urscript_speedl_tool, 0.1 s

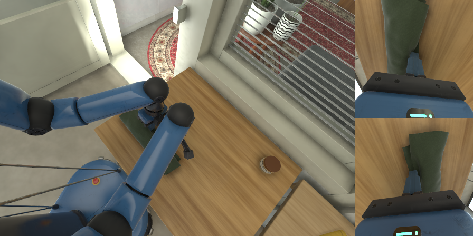R 27 660 199, -11 99 -9, -75 -14 -65, 0. L -43 660 280, -10 99 -9, 75 13 65, 0. Base. Camera 679, 9 90 43, 100 -9 0

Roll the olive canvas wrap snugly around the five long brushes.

speedl(in_tool([-0.001, 0.016, 0.003, 0.00, 0.00, 0.00]), a=5) # right
rq_move(255) # right
speedl(in_tool([0.002, -0.018, -0.002, 0.00, 0.00, 0.00]), a=5) # left
rq_move(255) # left
set_base([0.000, 0.000, 0.00])
